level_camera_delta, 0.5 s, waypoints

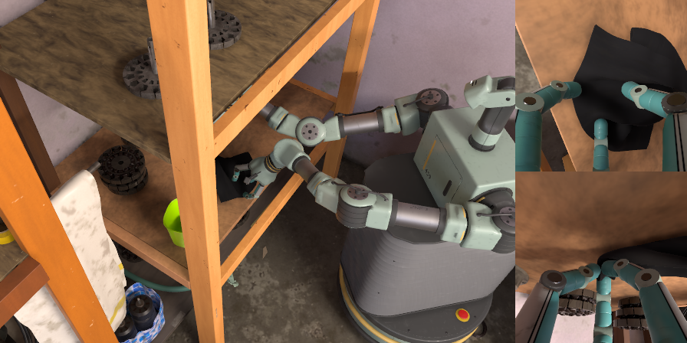R -151 1303 1227, -48 87 -6, -26 -21 -94, 4, tips 0 -10 146, 11 3 146, -6 7 148. L -2 1318 1022, -54 83 14, -81 -56 20, 55, tips 0 36 147, 30 -17 147, -30 -18 147. Camera 1920, 2 77 63, 100 -3 0

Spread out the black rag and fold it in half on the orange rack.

R504500502500500499519t500522486i471487479m528480475 L481476480502521501502i501499500m499500500
